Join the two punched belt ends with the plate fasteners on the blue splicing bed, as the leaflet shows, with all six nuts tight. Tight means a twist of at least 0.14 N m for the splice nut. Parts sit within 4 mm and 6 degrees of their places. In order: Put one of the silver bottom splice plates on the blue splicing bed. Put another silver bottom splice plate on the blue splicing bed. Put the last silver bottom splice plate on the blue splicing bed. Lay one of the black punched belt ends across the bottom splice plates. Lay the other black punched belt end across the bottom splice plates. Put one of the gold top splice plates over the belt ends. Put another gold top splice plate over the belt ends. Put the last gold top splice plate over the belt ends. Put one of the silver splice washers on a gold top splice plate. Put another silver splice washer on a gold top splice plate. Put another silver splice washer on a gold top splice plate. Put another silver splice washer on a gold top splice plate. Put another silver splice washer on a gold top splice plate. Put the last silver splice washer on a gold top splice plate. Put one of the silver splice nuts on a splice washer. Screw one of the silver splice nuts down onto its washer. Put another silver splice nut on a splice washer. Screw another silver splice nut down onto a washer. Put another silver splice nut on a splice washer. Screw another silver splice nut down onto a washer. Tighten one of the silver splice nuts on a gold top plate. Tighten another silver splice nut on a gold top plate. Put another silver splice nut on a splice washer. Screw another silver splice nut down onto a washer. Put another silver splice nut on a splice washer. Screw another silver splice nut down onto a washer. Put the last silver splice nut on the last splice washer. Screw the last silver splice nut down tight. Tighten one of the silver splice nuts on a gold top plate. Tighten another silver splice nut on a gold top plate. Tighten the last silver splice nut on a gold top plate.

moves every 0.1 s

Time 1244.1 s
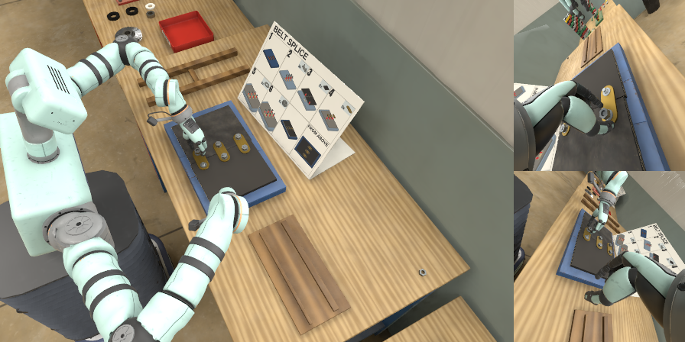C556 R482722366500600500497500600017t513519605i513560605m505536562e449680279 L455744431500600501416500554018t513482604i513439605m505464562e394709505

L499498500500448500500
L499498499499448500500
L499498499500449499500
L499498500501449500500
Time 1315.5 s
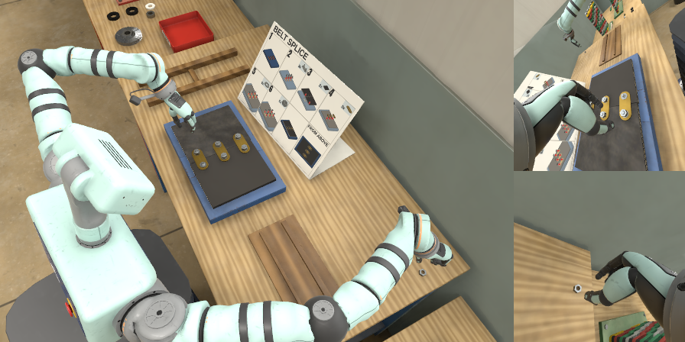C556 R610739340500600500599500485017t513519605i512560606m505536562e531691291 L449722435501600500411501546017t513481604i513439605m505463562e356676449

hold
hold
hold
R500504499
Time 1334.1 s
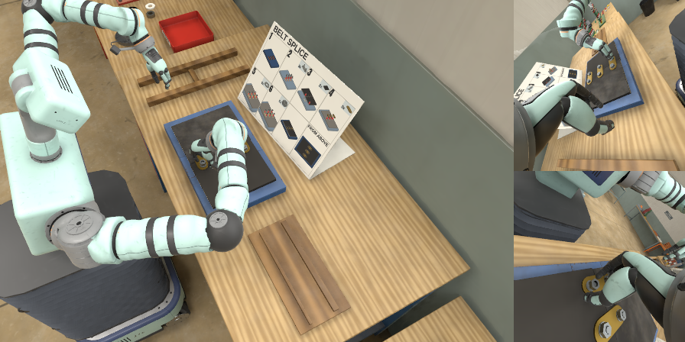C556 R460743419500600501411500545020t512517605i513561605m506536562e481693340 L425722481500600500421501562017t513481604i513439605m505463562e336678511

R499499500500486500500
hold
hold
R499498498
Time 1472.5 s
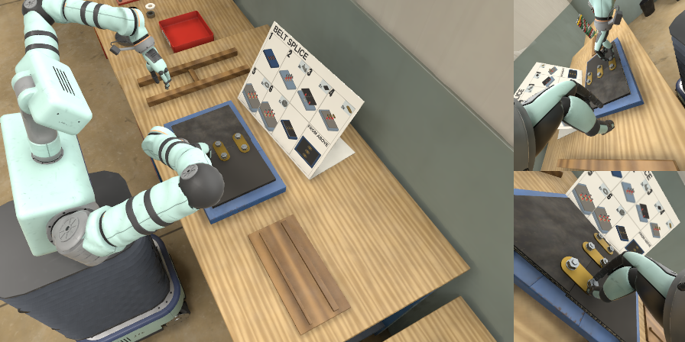C556 R459745420504600502589496545005t514528604i515552605m505538553e472668352 L425722481500600500421501562017t513481604i513439605m505464562e336679511

hold
R500500499500502500500
Ri503482493
R500500499500502499500
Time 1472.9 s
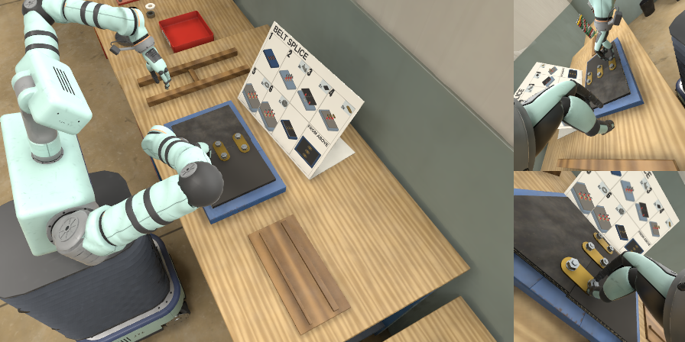C556 R459745420504600502590496544005t514528604i513552605m506538552e472667352 L425722481501600500421501562017t513481604i513439605m505464562e336679511

R500500499500503499500
hold
R500500499500502500500
R500500498500502500500
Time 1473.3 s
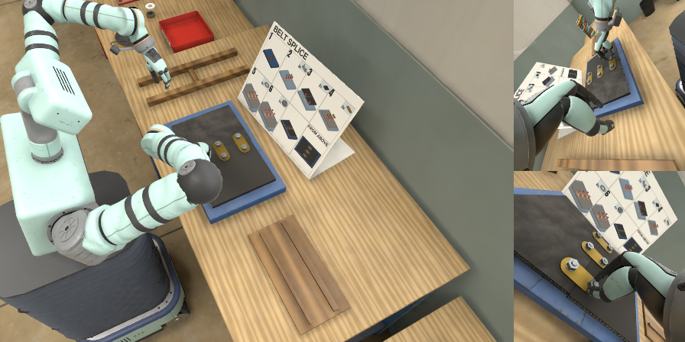C556 R459745420504600501591496542005t514528604i513552605m506538552e471667353 L425722481500600500421501562017t513481604i513439605m505464562e336679511

R499500499500503500500
R499500499
R500500498501502500500
R500500498501502500500
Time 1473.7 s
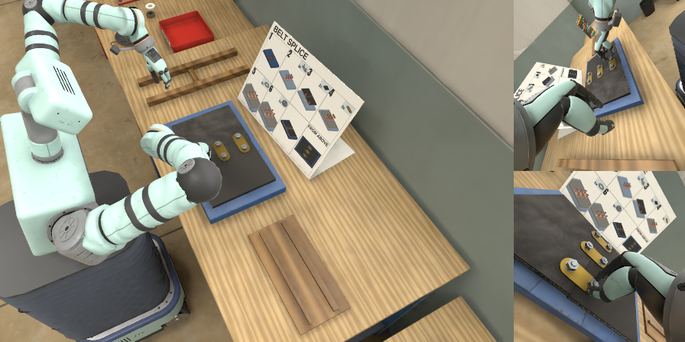C556 R459745420504600502592496539005t514528604i513552605m506538552e471666354 L425722481500600500421501562017t513481604i513439605m505464562e336679511

R500500498500503499500
hold
R500500499500502500500
R500500498500503500500
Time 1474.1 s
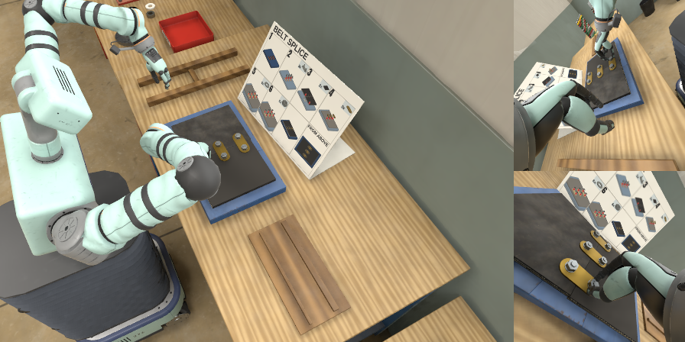C556 R459745420504600501593496537005t514528604i513553605m505538552e470666355 L425722481501600500421501562017t513481604i513439605m505464562e336679511

hold
R500500499500502500500
R500500499500502500500
hold
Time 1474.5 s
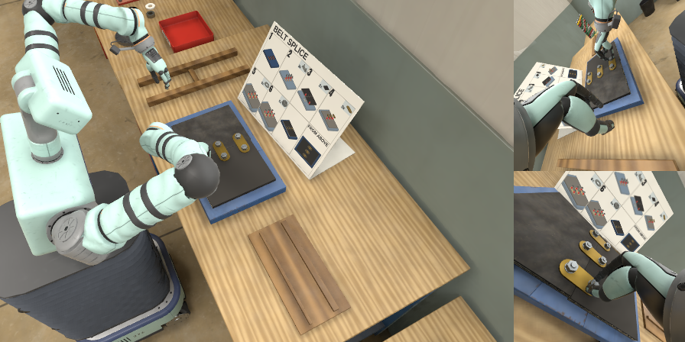C556 R459745420504600501594496535001t521531603i513552605m505538553e470665356 L425722481501600500421501562017t513481604i513440605m505464562e336679511

Rt503518493i503481493
Rt495512496i503482493
Rt492512495
hold
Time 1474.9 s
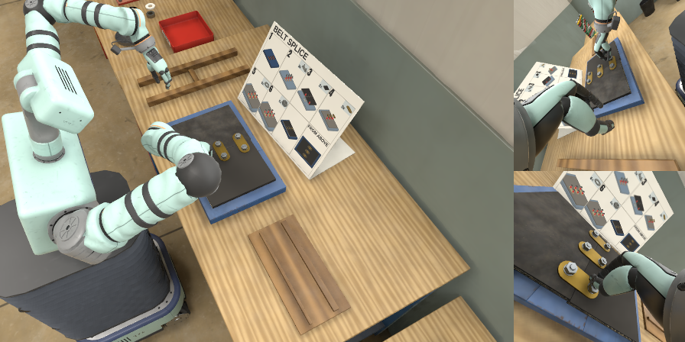C556 R460745421504600501594496534000t523545598i514547604m505538553e470665356 L425722481500600499421501562017t513481604i513440605m505464562e336679511

Rt492503499
R497499495
hold
Ri503485494
hold
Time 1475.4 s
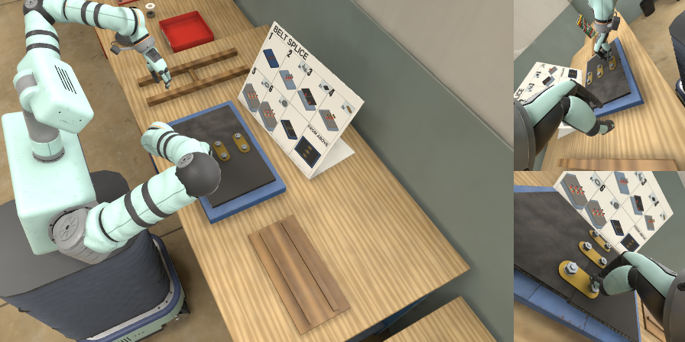C556 R460745420505600501594495534000t524546598i515549604m506538553e470665356 L425722481500600499421501562017t513481604i513439605m506464562e336679511

hold
R497498497t494494503i500490496m500499502
R496495498t491482506i498501499m500498506
R496494497t491473507i499510501m500500507
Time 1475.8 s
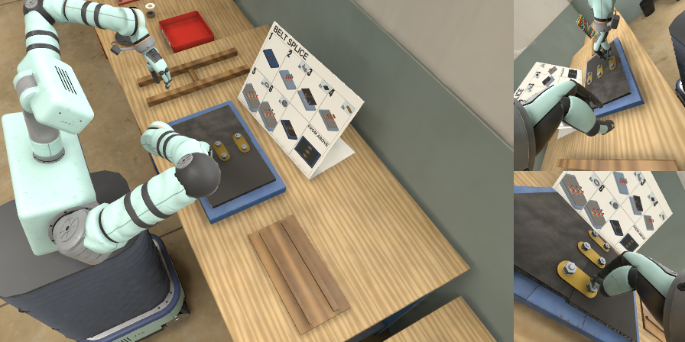C556 R460744420504600501594495534000t519543599i514550604m505536556e470665356 L425722481500600499421501562017t513481604i513439605m505464562e336679511

R497494497t491472507i498511501m500500507
R498497497t492471505i499510501
Rt494478503i499504500
Rt499495500m500500501
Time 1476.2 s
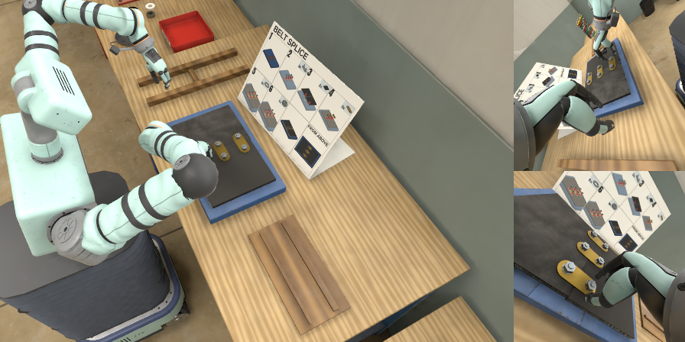C556 R459743420504600501594496534022t511514605i513560605m505537562e469664355 L425722481500600500421501562017t513481604i513439605m505464562e336679511

Rt501503500i500499500
hold
R499498498
hold
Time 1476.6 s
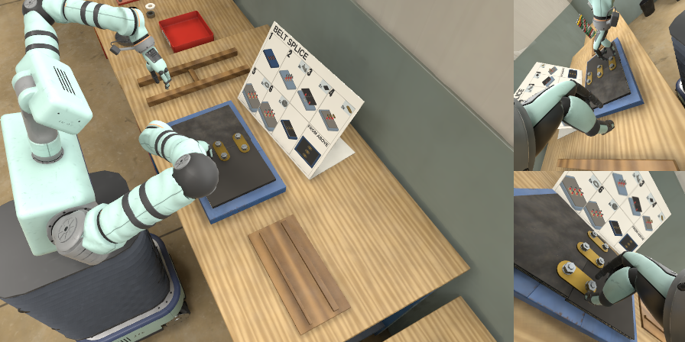C556 R459743420504600501594496535018t512518605i513560605m505537562e469664355 L425722481500600500421501562017t513481604i513439605m505464562e336679511

hold
hold
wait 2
R499499499500493500500
R500500499501485500500
